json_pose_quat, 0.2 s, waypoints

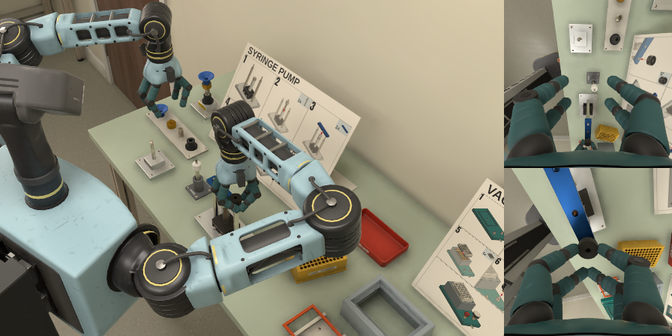R 392 -135 168, -6 -7 -100, 77 -64 0, 21, tips 19 -19 131, 19 19 131, -19 5 126, -19 -6 126. L 496 150 253, 0 1 -100, 94 -33 0, 51, tips 19 34 131, 19 -34 131, -19 -34 131, -19 34 131. Base. Camera -255 -612 1069, 59 40 -70, 56 -83 0
{"right": {"position": [0.392, -0.135, 0.168], "rotation": [0.018, 0.905, 0.422, -0.039], "gripper": 0.021, "thumb": [0.019, -0.019, 0.131], "index": [0.019, 0.019, 0.131], "middle": [-0.019, 0.005, 0.126], "ring": [-0.019, -0.006, 0.126]}, "left": {"position": [0.496, 0.150, 0.253], "rotation": [0.002, -0.815, -0.580, -0.002], "gripper": 0.051, "thumb": [0.019, 0.034, 0.131], "index": [0.019, -0.034, 0.131], "middle": [-0.019, -0.034, 0.131], "ring": [-0.019, 0.034, 0.131]}, "base": [0.000, 0.000, 0.000]}

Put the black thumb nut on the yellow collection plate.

{"right": {"position": [0.403, -0.139, 0.169], "rotation": [0.029, 0.727, 0.685, -0.032], "gripper": 0.008, "thumb": [0.019, -0.005, 0.126], "index": [0.019, -0.003, 0.122], "middle": [-0.019, -0.002, 0.123], "ring": [-0.019, 0.001, 0.123]}, "left": {"position": [0.497, 0.150, 0.253], "gripper": 0.052}}
